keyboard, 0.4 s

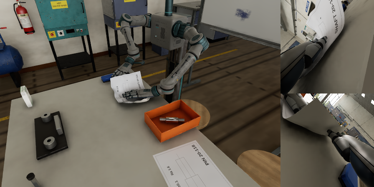R -124 608 968, -24 94 -25, -37 -32 -87, 26, tips 56 104 74, 26 140 92, 5 150 97, -18 142 92, -39 120 81. L -25 660 810, -38 92 -3, 91 37 -20, 26, tips 55 -104 74, 27 -140 92, 4 -150 97, -17 -142 92, -39 -120 81. Camera 1492, -1 59 81, 100 2 0

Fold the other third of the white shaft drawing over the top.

L> z2 thumb 1 0 0
